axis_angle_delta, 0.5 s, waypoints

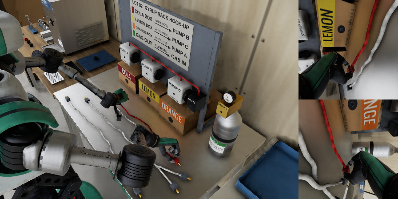R 515 -290 42, 5 -67 -74, 100 8 0, 6, tips 15 31 124, 16 61 125, 6 44 65, -10 41 58, -22 41 53. L 516 194 41, 3 67 -75, -100 5 0, 5, tips 15 -34 124, 15 -63 125, 7 -44 65, -10 -41 58, -21 -40 53. Base. Camera 67 -695 944, 45 59 -67, 79 -61 -1

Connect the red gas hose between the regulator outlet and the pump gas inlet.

right position: 0.2 -1.3 9.2; rotation: 0.00 -0.01 1.00 19.1; gripper: 0.0; thumb: 0.6 3.9 -2.1; index: 0.8 -3.8 -2.2; middle: 0.0 0.0 -0.3; ring: 0.0 0.1 -0.1; little: 0.0 0.1 -0.2
left position: 0.4 -8.9 7.6; rotation: 0.00 -0.01 -1.00 19.2; gripper: 0.0; thumb: 0.6 -4.0 -2.2; index: 0.9 4.2 -2.4; middle: 0.0 -0.1 -0.3; ring: -0.1 -0.1 -0.1; little: 0.0 -0.1 -0.2
base: 0.0 0.0 0.0
